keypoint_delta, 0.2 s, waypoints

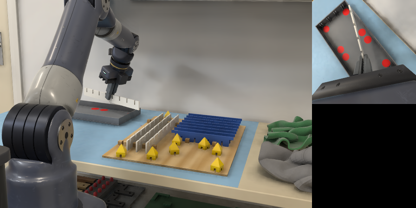R -163 292 1328, -29 91 30, 71 0 71, 3. Base. Camera 1171, 0 23 97, 100 -2 0

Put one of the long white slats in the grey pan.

R493502520497500495488500491 B500500500
